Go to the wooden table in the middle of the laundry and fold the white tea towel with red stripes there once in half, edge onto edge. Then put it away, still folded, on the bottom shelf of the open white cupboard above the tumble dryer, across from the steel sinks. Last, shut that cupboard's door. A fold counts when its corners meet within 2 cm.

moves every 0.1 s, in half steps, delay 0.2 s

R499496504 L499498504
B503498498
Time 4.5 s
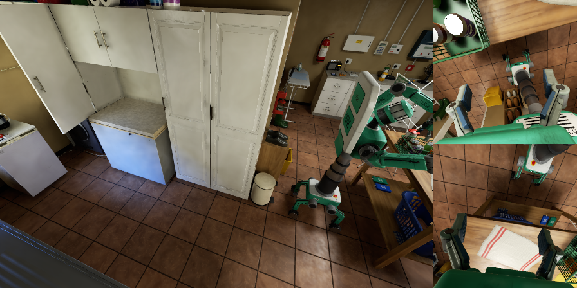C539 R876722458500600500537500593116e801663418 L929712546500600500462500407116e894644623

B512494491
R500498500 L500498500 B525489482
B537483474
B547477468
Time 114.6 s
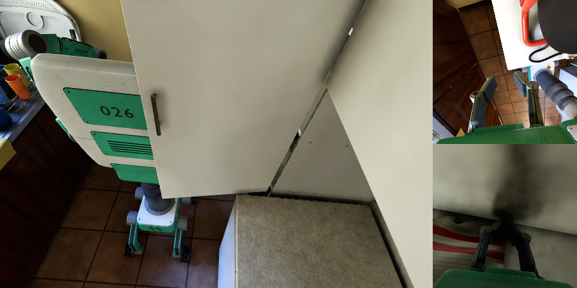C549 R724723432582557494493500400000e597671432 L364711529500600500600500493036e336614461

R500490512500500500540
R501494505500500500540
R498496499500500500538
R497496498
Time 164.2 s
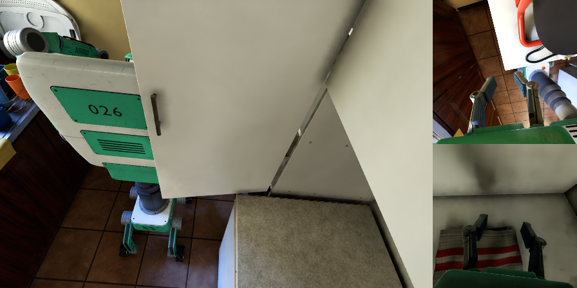C549 R705719440570567474466499406064e584665446 L366711529500600500600500493036e334612463

R507508525503470506500
R504506516501478505500
R501504510501486503500
R496498502502494501500
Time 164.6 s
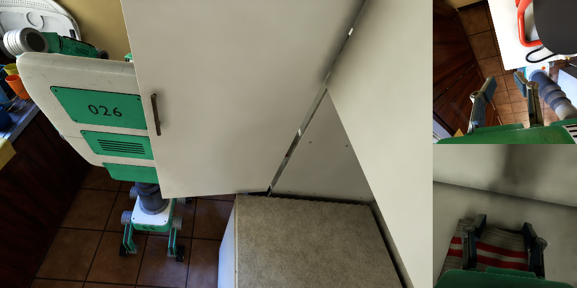C549 R707721446571571493491500400068e586666438 L366711528500600500600500493036e334612463

hold
hold
hold
hold
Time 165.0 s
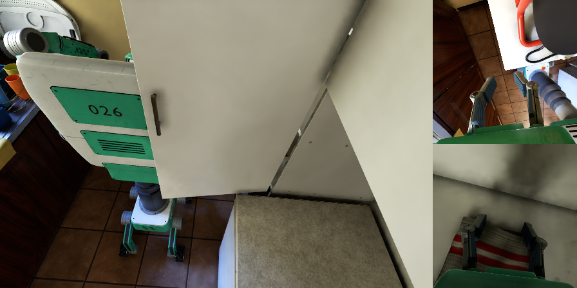C549 R708722448570572498497500400068e587668435 L366711528500600500600500493036e334612463

R495500497
R492510498
R491516499
R494516499
R497514498
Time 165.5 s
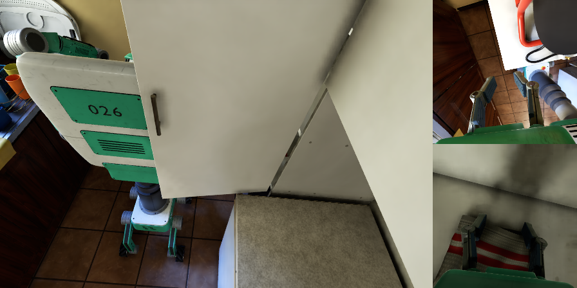C549 R707724447570572498497500400068e587667435 L366711528500600500600500493036e334612463

R497512498
R497516498
hold
R497514498
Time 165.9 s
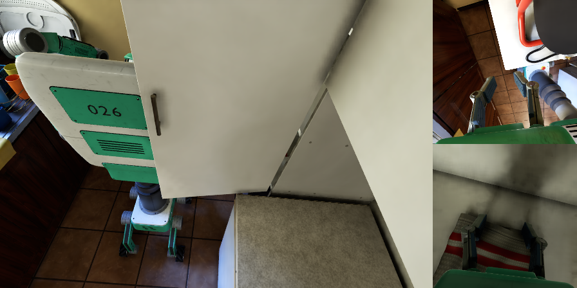C549 R707726448571571498497501400068e587668436 L366711528500600500600500493036e334612463

hold
hold
hold
R498514496499500502504
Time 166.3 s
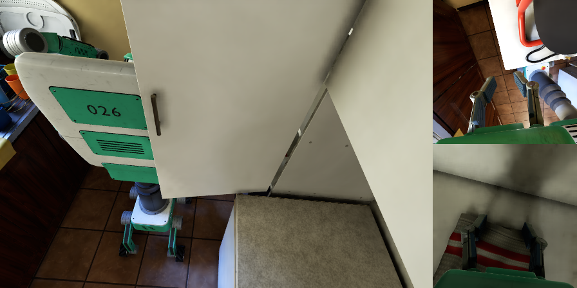C549 R707726448571571498497501400068e587668436 L366711528500600500600500493036e335612463

R498512496
R499512497500500504508
hold
R499510497499500502505
